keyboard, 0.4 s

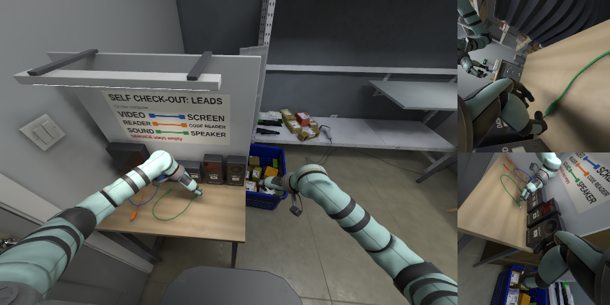R 153 527 311, 8 99 11, -79 0 62, 15, tips 15 20 90, 14 58 92, 5 36 62. L -147 614 372, 14 96 23, -85 0 52, 13, tips 15 -21 91, 15 -57 91, 6 -36 62. Base. Camera 655, 0 71 71, 100 0 0

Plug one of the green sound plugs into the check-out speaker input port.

R> x1 L> d1 f3 x1
